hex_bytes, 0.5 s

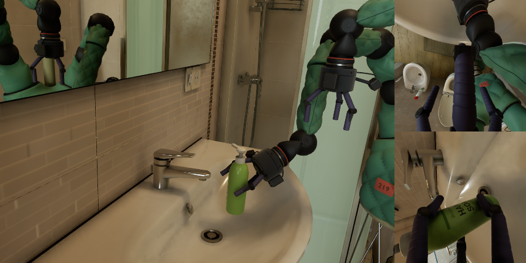R 121 416 845, -83 50 -25, 27 75 61, 73. L 357 216 833, 0 100 0, -38 0 92, 102. Camera 1327, 2 30 96, 100 -6 0

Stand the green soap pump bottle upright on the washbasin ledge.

8F186E70C7BC869845748800800800800800800000
